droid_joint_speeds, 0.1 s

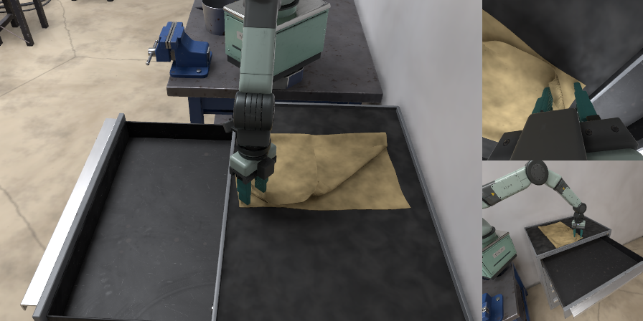R joints 48 64 0 71 0 45 -51, 402 -474 128, 0 0 -100, 6 -100 0, 41. Camera 885 -938 850, -55 48 -68, 67 75 0

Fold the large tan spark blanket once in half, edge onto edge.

[0.01, 0.02, 0.00, -0.05, 0.00, 0.03, -0.01, 0.45]
